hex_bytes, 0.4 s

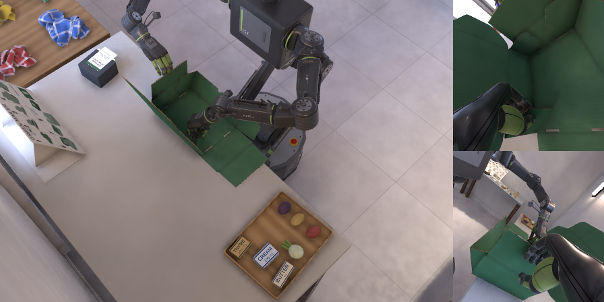R -223 1557 1279, 25 93 -28, 63 -37 -68, 26, tips 15 26 124, 21 67 125, 4 67 125, -12 68 121, -28 70 110. L -80 1647 1026, 4 98 -20, 91 -12 -39, 0, tips 16 -40 124, 21 -52 126, 3 -50 124, -12 -50 121, -27 -47 108. Base. Camera 2506, 1 87 50, 100 -1 0

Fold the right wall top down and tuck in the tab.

800800800800800800BB98008008008008008008008008008008008008008008008A282E8568CC60679FFFF7F37FF8067FF80B7F3800800800800800800800800800800800800
